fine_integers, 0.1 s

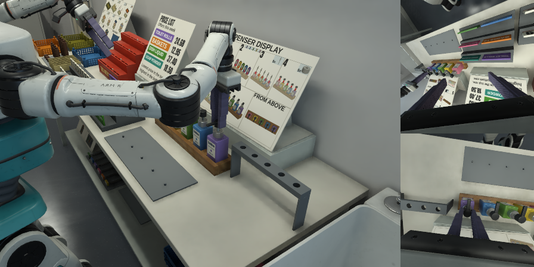R 505 -390 983, 0 1 -100, 30 95 1, 23. L 540 174 1090, 21 -60 -77, 41 77 -48, 128. Base. Camera -178 -895 1445, 66 55 -51, 64 -77 0
50527,-39031,98271,4836,31030,135,2314,53988,17364,109011,4850,26348,-8266,12800,0,0,0

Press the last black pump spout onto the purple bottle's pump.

50529,-39032,98571,4837,31045,132,14,53968,17366,109017,4854,26344,-8265,12800,-10,11,-1
